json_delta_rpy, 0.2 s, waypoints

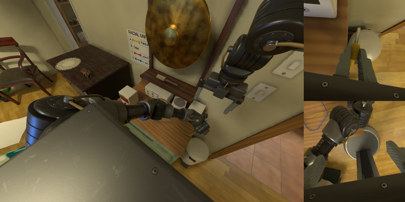R 457 9 467, 0 0 -100, 0 -100 0, 110. L 594 -44 52, 49 -9 -87, -18 -98 0, 14. Base. Camera 110 47 798, 49 38 -78, 61 -79 0

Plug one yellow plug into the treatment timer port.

{"right": {"position": {"x": 0.0, "y": -0.3, "z": 0.0}}, "left": {"position": {"x": 7.3, "y": 24.2, "z": 0.2}, "rotation": {"roll": 0.0, "pitch": 0.0, "yaw": 6.3}, "grip": 0.00}}
